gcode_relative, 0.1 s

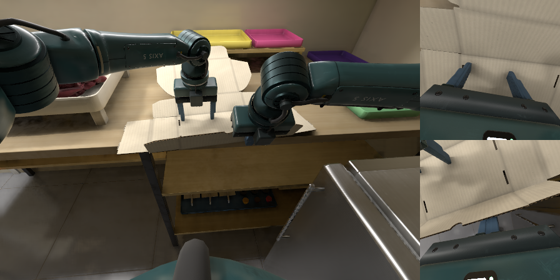R 442 -126 43, 42 1 -91, 1 -100 0, 0. L 591 -1 19, 19 -1 -98, 1 -100 1, 80. Base. Head -4 42. Camera 112 -6 346, 74 -5 -67, -7 -100 0

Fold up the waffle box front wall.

T1 G91 G1 X-3.6 Y0.0 Z-0.7 A0.0 B0.0 C0.0 S0.4
T2 G91 G1 X0.0 Y0.0 Z0.0 A0.0 B0.0 C0.0 S90.0
